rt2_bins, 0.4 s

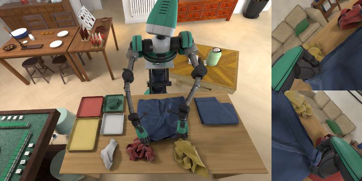R 714 -171 29, 15 9 -99, 83 52 17, 36, tips 15 21 125, 21 72 126, 4 73 125, -13 72 122, -28 75 109. L 699 80 79, 5 -1 -100, -98 17 -5, 0, tips 17 -41 126, 22 -53 126, 5 -49 127, -13 -47 122, -28 -49 109. Base. Camera 1058 -146 1108, -61 -8 -79, -1 100 -9

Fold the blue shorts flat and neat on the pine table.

0 127 124 151 128 128 128 159 128 128 128 128 128 128 128 128 128 128 128 128 128 128 128 127 131 134 128 128 124 255 128 128 128 128 128 128 128 128 128 128 128 128 128 128 128 128 128 128
